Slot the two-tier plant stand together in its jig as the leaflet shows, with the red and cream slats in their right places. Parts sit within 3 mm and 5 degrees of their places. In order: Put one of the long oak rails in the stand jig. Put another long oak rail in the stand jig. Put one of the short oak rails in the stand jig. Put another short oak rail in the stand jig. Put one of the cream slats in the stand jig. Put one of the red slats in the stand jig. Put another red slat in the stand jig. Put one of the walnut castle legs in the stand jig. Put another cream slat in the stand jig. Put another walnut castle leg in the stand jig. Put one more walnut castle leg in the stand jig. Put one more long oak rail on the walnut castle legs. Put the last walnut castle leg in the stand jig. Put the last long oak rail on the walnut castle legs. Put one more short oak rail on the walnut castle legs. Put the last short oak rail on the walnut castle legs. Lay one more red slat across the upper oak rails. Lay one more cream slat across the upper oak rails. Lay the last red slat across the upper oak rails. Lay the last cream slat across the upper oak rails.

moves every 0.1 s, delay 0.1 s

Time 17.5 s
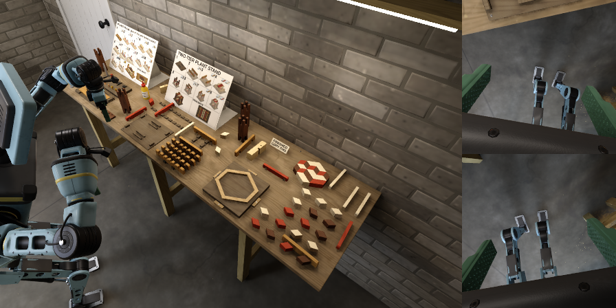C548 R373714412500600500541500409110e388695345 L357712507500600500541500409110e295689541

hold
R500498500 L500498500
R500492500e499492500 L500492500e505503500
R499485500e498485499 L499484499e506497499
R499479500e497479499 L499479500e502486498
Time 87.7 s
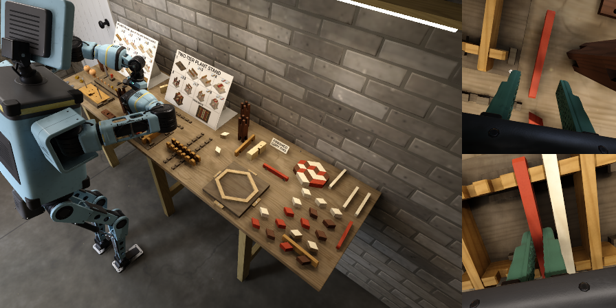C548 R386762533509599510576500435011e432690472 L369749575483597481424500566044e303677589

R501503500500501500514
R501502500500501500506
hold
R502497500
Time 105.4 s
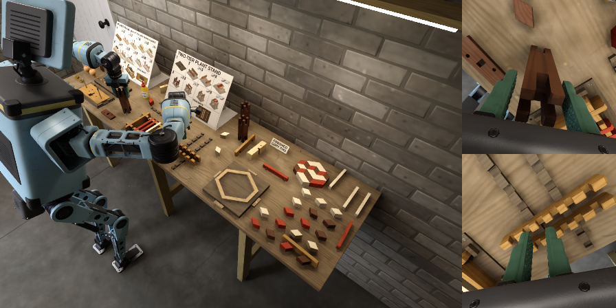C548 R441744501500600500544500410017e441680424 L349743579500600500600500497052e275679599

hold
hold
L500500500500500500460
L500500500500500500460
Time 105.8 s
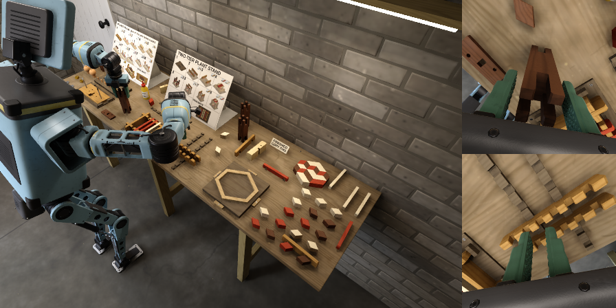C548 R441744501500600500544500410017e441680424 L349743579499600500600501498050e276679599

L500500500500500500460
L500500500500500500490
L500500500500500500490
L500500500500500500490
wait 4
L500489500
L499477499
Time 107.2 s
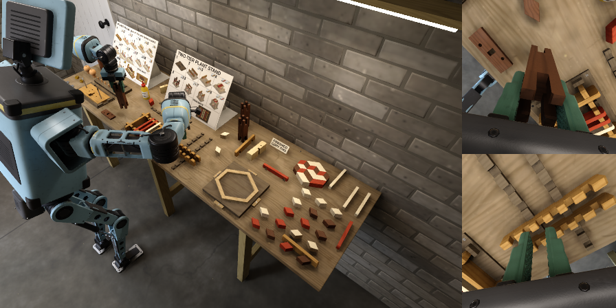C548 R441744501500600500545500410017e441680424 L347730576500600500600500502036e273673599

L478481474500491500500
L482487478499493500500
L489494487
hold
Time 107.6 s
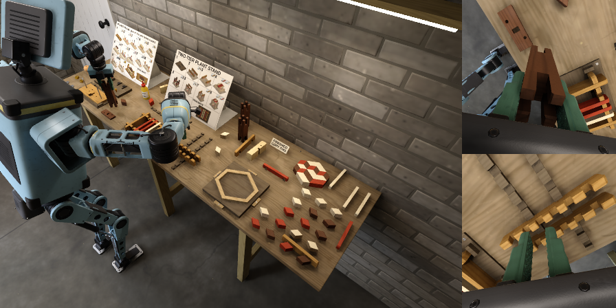C548 R441744501500600500544500410017e441680424 L338721566500600500599500515036e268667598

hold
hold
hold
B500499500
B500497501
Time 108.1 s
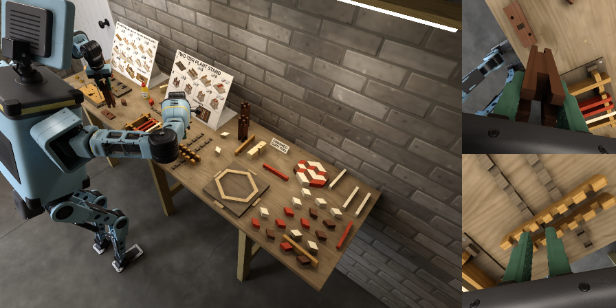C548 R441744501500600500545500410017e441680424 L337721565500600500599500516036e267667598

B499495502
B499492502
B499490503
B499488503
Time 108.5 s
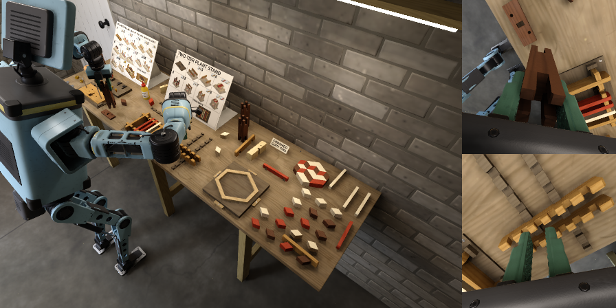C548 R442744500500600500545500411017e442680423 L338721563500600500599500516036e268667597

B499486504
B499484505
B499482505
B499481506
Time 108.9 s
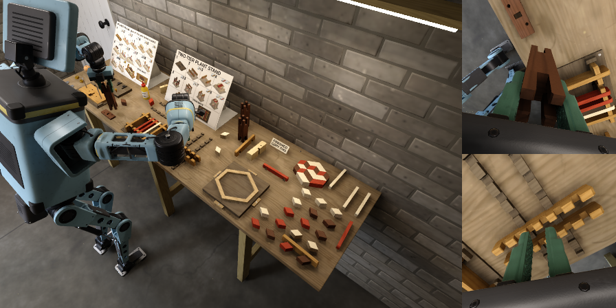C548 R446744498500600500546500411017e447680421 L341721560500600500598500517036e271667592

B499479506
B498476507
B498474507
B498473508
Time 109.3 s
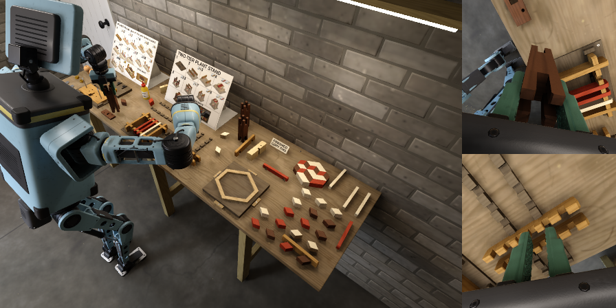C548 R452744494500600500548500412017e454680417 L346721554500600500598500519036e275667585

B498472508
B498470509
L500499500 B498468509
B498467510
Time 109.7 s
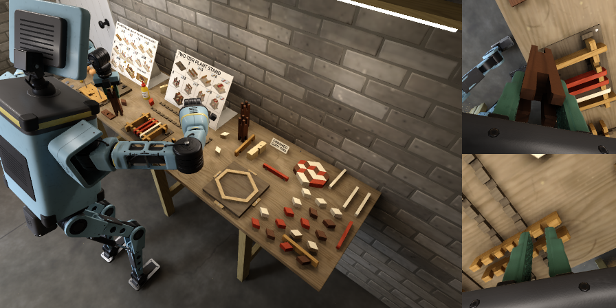C548 R460744489500600500550500413017e464680412 L352721546500600500598500522036e281667576

B497466510
B497465511
B498464511
B498462511
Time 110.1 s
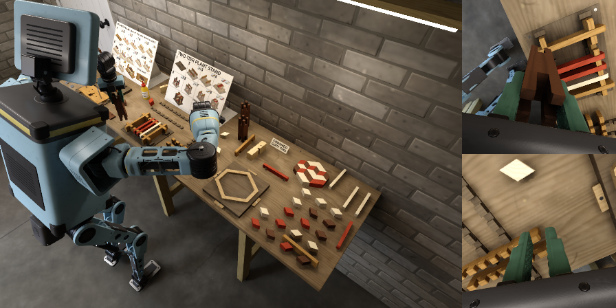C548 R470744483500600500552500415017e476680407 L360721537500600500597500525036e288667565

B497461511
B497461511
B497461511
B497460512
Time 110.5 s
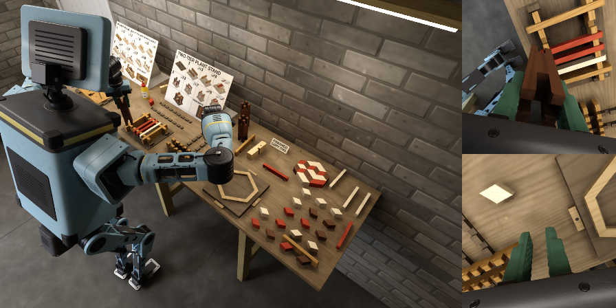C548 R481744477500600500555500417017e490680401 L370721528500600500596500528036e297667553

B498459512
B498459512
B497459512
B497459512
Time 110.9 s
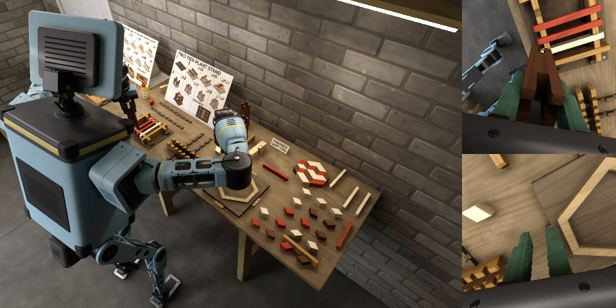C548 R493744472500600500558500419017e505680396 L380721518500600500595500531036e306667540

B497459512
B497459512
B497459512
B498460512
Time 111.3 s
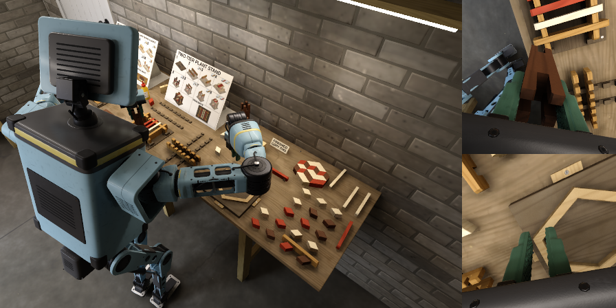C548 R506744466500600500561500421017e520680391 L391721508500600500594500535036e316667528

L500500500 B498461511
B497461511
B497462511
B497462511
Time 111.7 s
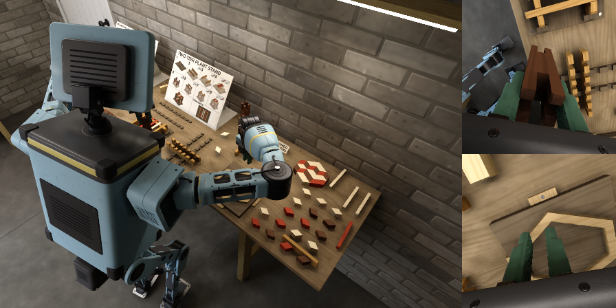C548 R518744461500600500564500423017e535680386 L402721500500600500593500538036e327667517

B498463511
B498465511
B498466510
B498467509
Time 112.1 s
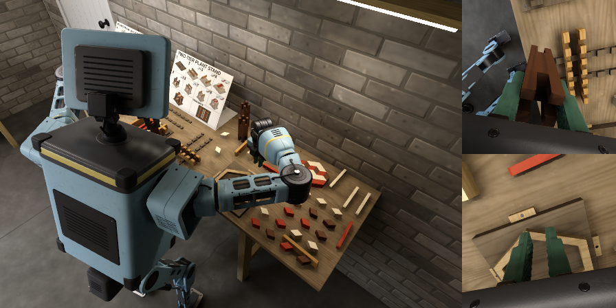C548 R530744457500600500566500425017e549680383 L413721491500600500591500541036e336667506

B498469509
B498470509
B498471509
B498473508
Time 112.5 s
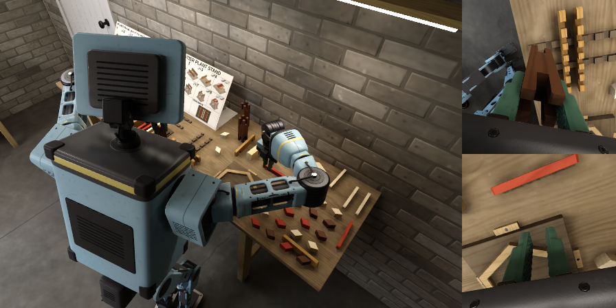C548 R540744454500600500568500427017e561680380 L422721485500600500590500543036e345667498

B498475507
B498477506
B498479506
B498480506
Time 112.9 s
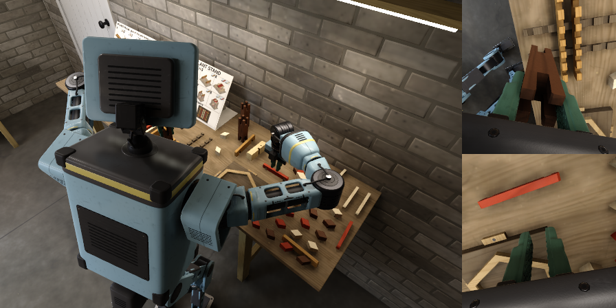C548 R548744451500600500570500428017e571680378 L429721480500600500589500545036e353667491

B499482506
B499484505
B499487504
B499489503
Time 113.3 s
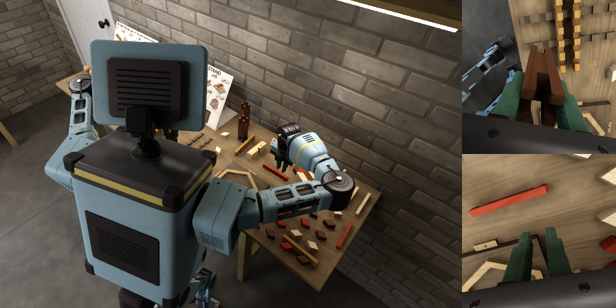C548 R554744450500600500571500430017e578680377 L434721476500600500588500547036e358667486

B499491503
B500492502
B500494501
hold
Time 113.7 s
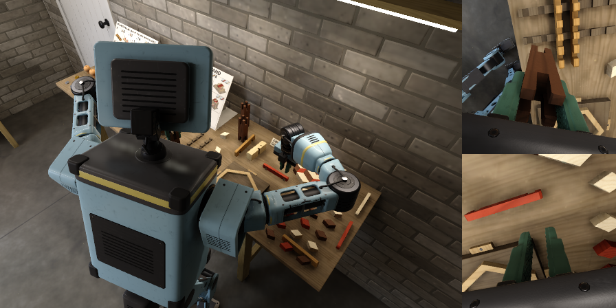C548 R556744449500600500572500430017e582680377 L437721474500600500588500548036e360667483

hold
hold
hold
hold
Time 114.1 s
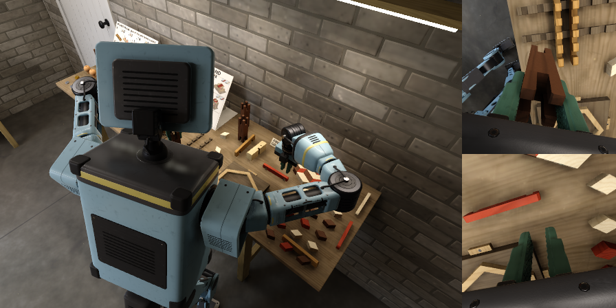C548 R557744449500600500572500430017e582680376 L438721474500600500588500548036e361667483

hold
hold
hold
R512499500501500499527
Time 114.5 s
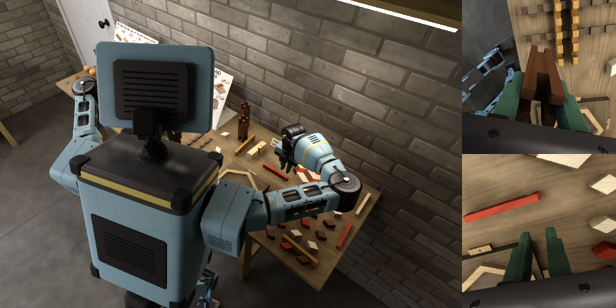C548 R557744449500600500572500430017e582680376 L438721474500600500588500548036e361667483

R525498501
R537497501501500499500
R544497500502500498500
R548497499503500497500
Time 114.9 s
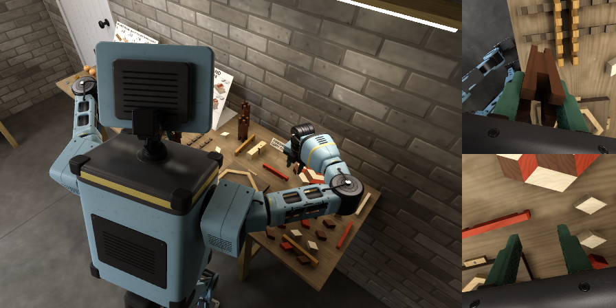C548 R569743449501600501572500430044e583680374 L438721474500600500588500548036e361667483

R549498499503500497500
R551499499502500497500
R553500498502500497500
R553502499503500497500e500498498
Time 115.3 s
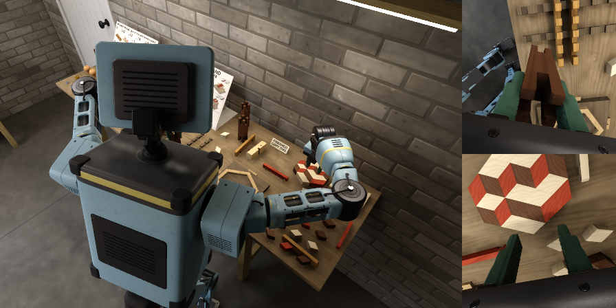C548 R590742449505600505572500430044e583681369 L438721474500600500588500548036e361667483

R552504500503500498500
R546506501502500498500
R538510501502500498500
R526512501502500498500
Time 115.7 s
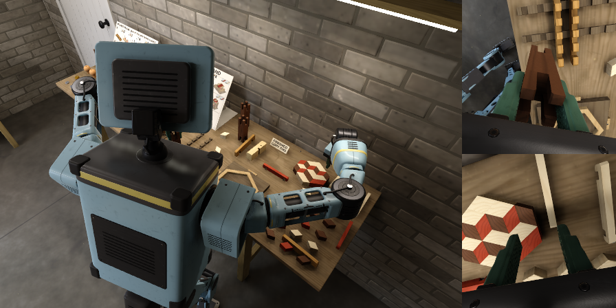C548 R611745449507599508572500430044e583681371 L438721474500600500588500548036e361667483

R515513500501500498500
R507509500
hold
R500500500
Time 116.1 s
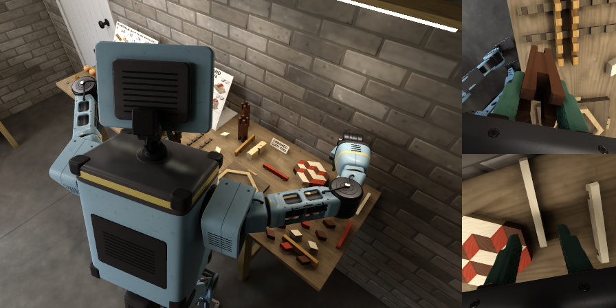C548 R617749449509599510572500430044e583683373 L438721474500600500588500548036e361667483

hold
R500502500501500500474
R501510502502500502500
R502519503504500503500
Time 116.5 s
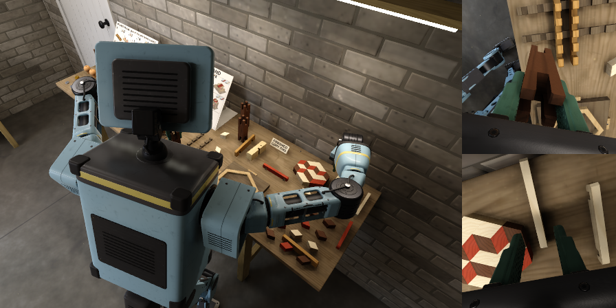C548 R617750449509599511572501431029e583683373 L438721474500600500588500548036e361667483

R503524504505500504500
R503525504505501505500
R501523504
R500519504501500501500
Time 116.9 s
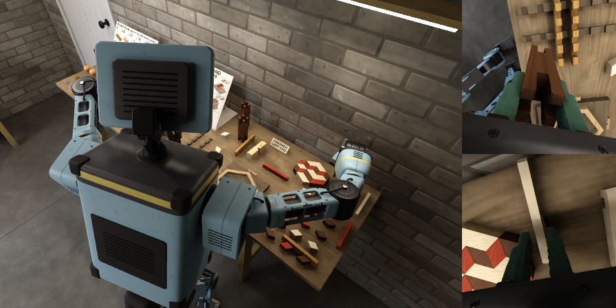C548 R619760450503599517571510430018e582688374 L438721474500600500588500548036e361667483

R499515503
R499512501
R500506501
hold
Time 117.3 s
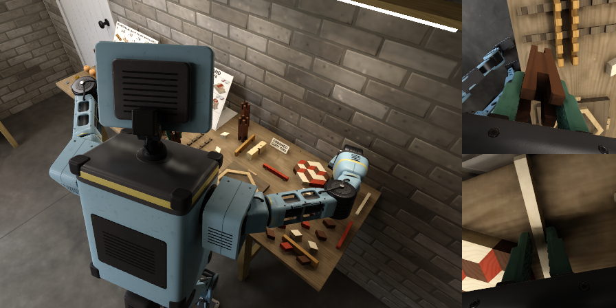C548 R618766451502598517571510430018e582691376 L438721474500600500588500548036e361667483

hold
R500500499
R500500499500500500482
hold
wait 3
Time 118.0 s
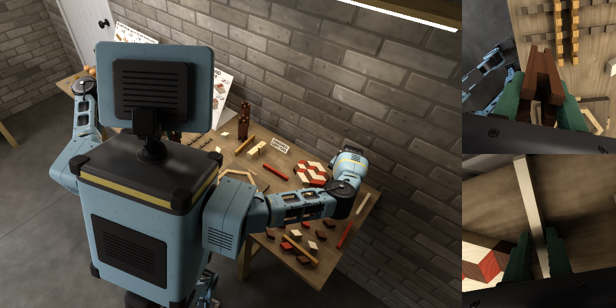C548 R618766451503598517571510430018e582691377 L438721474500600500588500548036e361667483

hold
hold
hold
R500488500 L492491503
R498474501 L483481507
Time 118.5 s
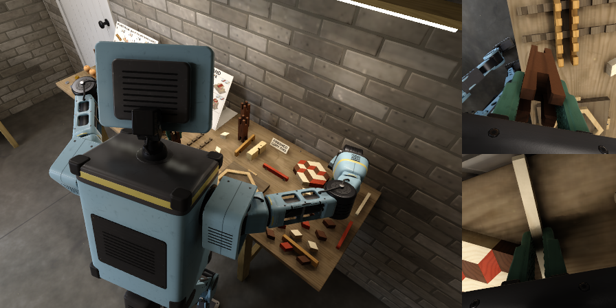C548 R618766451502598517571510430011e582691376 L437721474500600500588500548036e361667483

R488462502 L473472510
R477460502 L468469511
R466465503e503483485 L467465512
R456473505e502486488 L468464513
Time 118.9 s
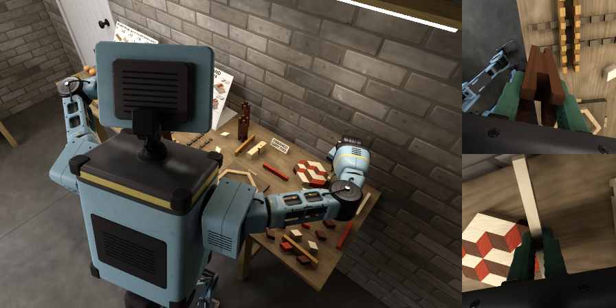C548 R612750452503598518571510430011e583686372 L426709479501600500588499548036e351664479

R448478505e502490491 L472468512
R445480504e501493495 L477475510e485494490
R445483504498502501500e500494502 L487486506
R446484507497505502500e498493510
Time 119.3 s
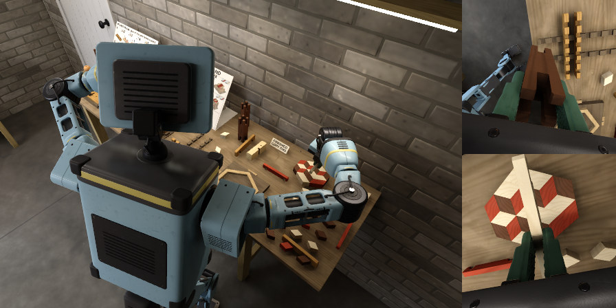C548 R590740454503598517571510430011e584681368 L415696483501600500588500548036e341662473

R445491507496506502500e497495517 L500501500
R445490508497506502500e496494520
R444492506496505502500e495495524 L500501500
R445490507496505502500e494494526
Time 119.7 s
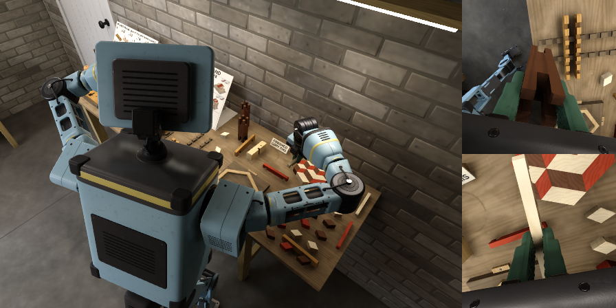C548 R566736457502599512564508424011e583678374 L414696483500600500588500548036e341661473

R445492508497506502500e492493529
R444494509497506501500
R444496509496506501500
R446497509496506501500
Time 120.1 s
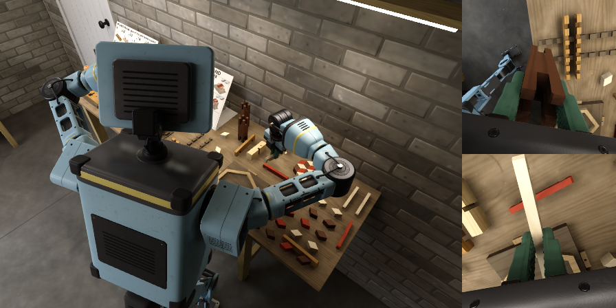C548 R542733460502600507557505418011e579675387 L414696483500600500588500548036e341661473

R449499510497505502500
R452501511497505501500
R458503511498504501500e479497532
R466503509498503501500
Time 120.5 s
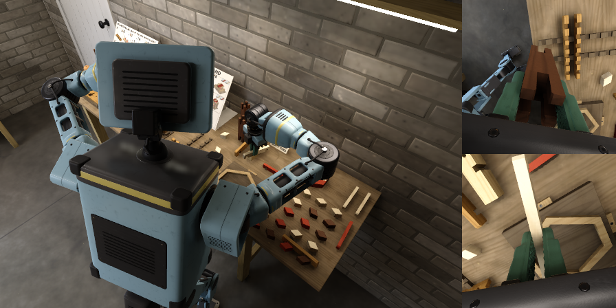C548 R521732464501600501551501414011e571675403 L414696483500600500588500548036e341661473

R481501505499502501500
R494501501
hold
hold
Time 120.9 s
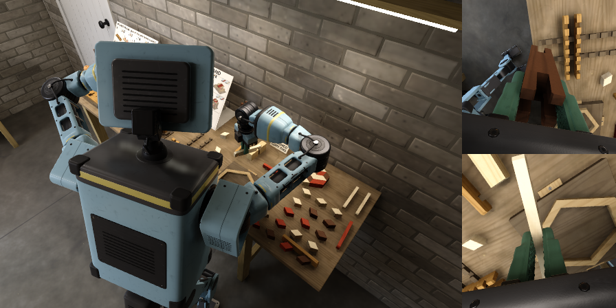C548 R514733466500600500549500413011e566674409 L414696483500600500588500548036e341661473

hold
B501502502
B504507505
B507512509
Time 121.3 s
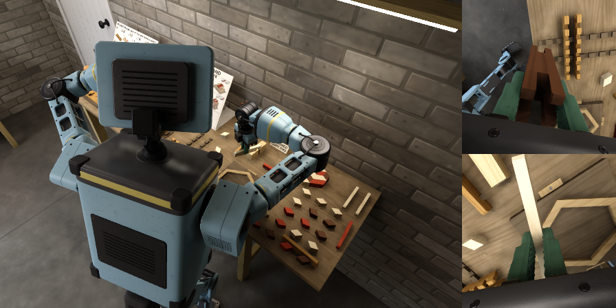C548 R513733467499600500549501413011e566674410 L414696484500600500588500548036e340661473

B510516512
B513520516
B515525519
B516528522
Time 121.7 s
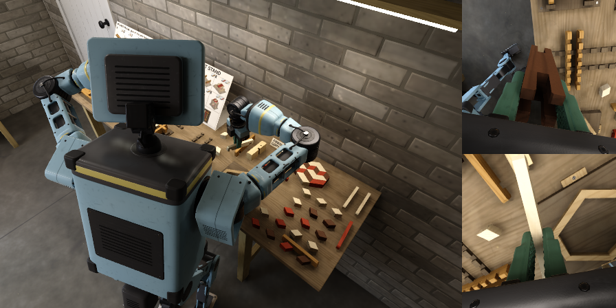C548 R504733477500600500552500415011e560674420 L404696490500600500586500552036e332661475

B518531524
B520534526
B521536527
B522537528
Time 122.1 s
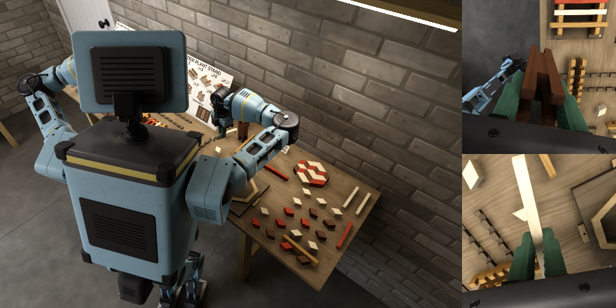C548 R486733494500600500559500419011e546674441 L385696499500600500582500558036e315661479

B522538529
B522538530
B522538529
B522537528
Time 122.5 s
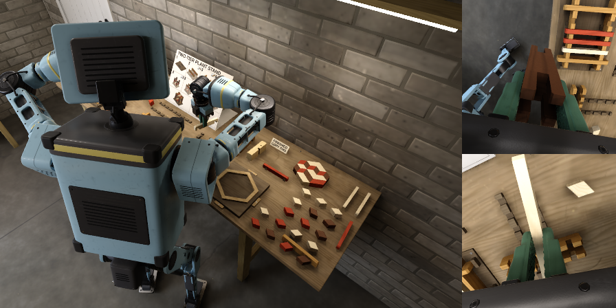C548 R463733512500600500565500424011e528674464 L362696509500600500576500565036e295661483

B521536527
B519533526
B518530524
B516527521
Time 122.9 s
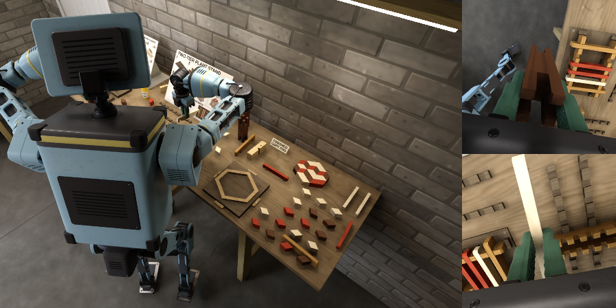C548 R440733527500600500571500430011e509674485 L340696516500600500571500571036e275661484

B514524518
B512520515
B509515512
B506510508
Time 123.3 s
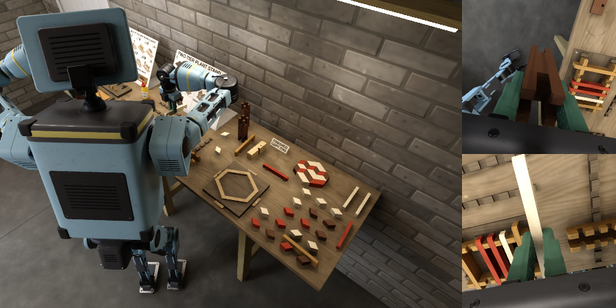C548 R425733536500600500575500434011e495674498 L326696519500600500567500574036e261661485

B504506505
hold
hold
hold
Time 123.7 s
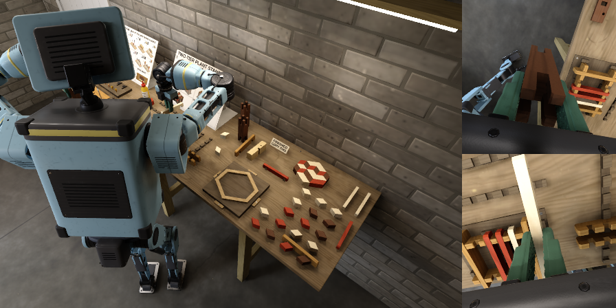C548 R422733538500600500576500435011e490674502 L322696520500600500566500575036e257661484

hold
hold
hold
R489503501501500499500
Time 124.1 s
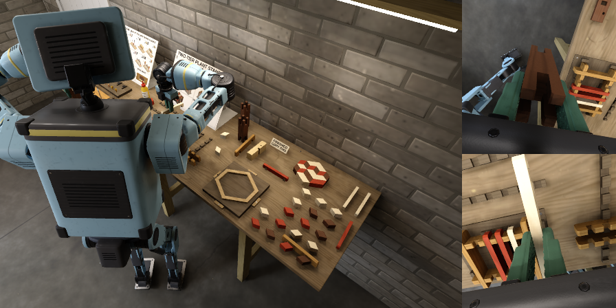C548 R422733538500600500576500435011e491674502 L323696520500600500566500575036e257661484

R476506502
R463510503502500498500
R455511503503500498500
R450513503504500498500
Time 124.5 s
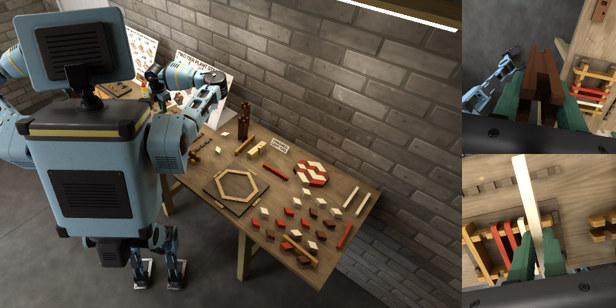C548 R410736539502600502576500434011e483675507 L323696520500600500566500575036e257661484

R448513503504500498500
R449516504504500497500
R453519504504500497500
R460522503503500498500e458508505
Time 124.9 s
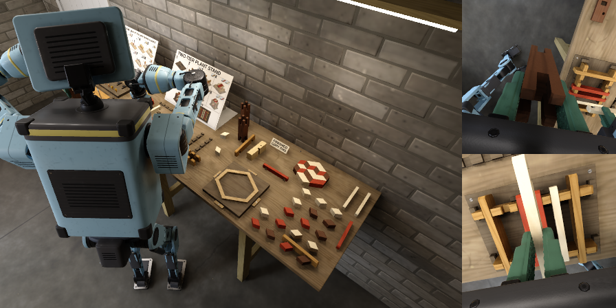C548 R388743540506600507576500434011e461678514 L323696520500600500566500575036e257661484

R468522502503499499500
R478520501
R487517501502500499500
R494510502
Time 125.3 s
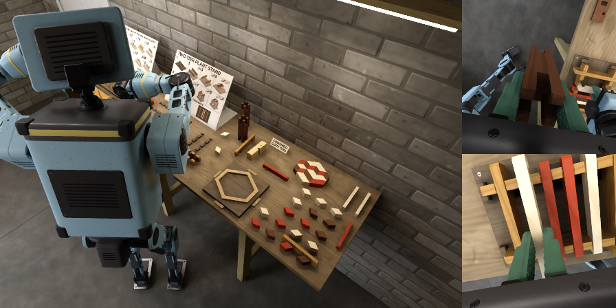C548 R376752541508599511576501435011e446682515 L323696520500600500566500575036e257661484

hold
hold
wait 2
R501503499
R501507499
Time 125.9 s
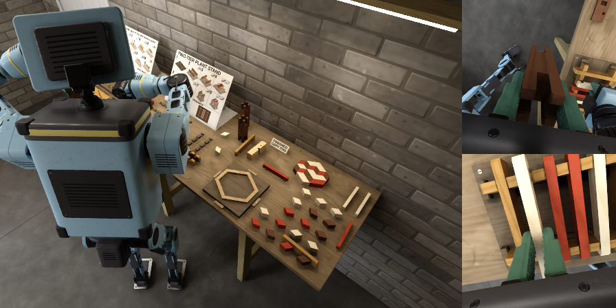C548 R375753541509599512576501435011e443683515 L323696520500600500566500575036e257661484

R501510499
R500510499
R500507499
hold
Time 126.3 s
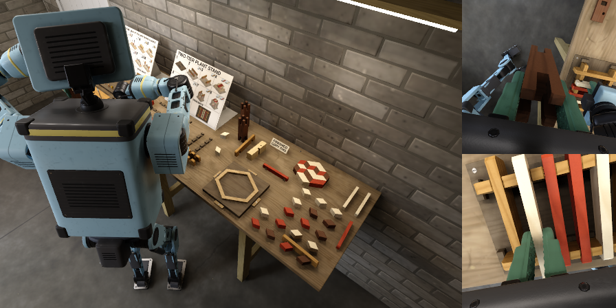C548 R375757541509599511576501435011e443685515 L323696520500600500566500575036e257661484

hold
R500503500
R499506501500501500500
R499507501
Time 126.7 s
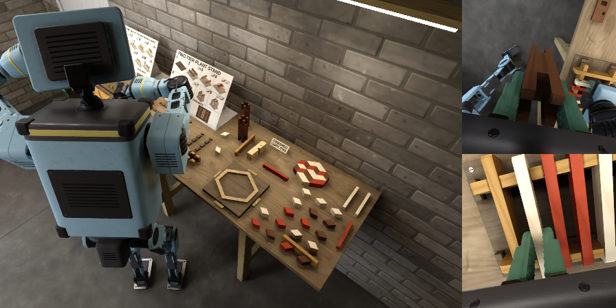C548 R375758541509599511576501435011e443686515 L323696520500600500566500575036e257661484

R500508500
R500508500
R500507499
R500505499
